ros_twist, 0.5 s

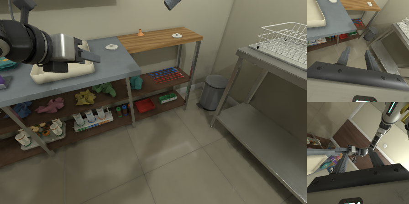R 419 -147 362, -28 82 -50, -87 0 50, 60. L 523 58 211, 65 -51 -57, -49 -85 20, 44. Base. Head -15 43. Camera 119 -21 393, 71 -19 -68, -26 -97 0

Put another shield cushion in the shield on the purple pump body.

right_twist: {linear: {x: 0.000, y: -0.001, z: 0.000}, angular: {x: 0.00, y: 0.00, z: 0.00}}
right_gripper: {position: 0.060}
left_twist: {linear: {x: 0.000, y: -0.001, z: 0.000}, angular: {x: 0.00, y: 0.00, z: 0.00}}
left_gripper: {position: 0.044}
cmd_vel: {linear: {x: 0.100, y: -0.003}, angular: {z: -0.126}}
head: {pan: 0.00, tilt: 0.00}
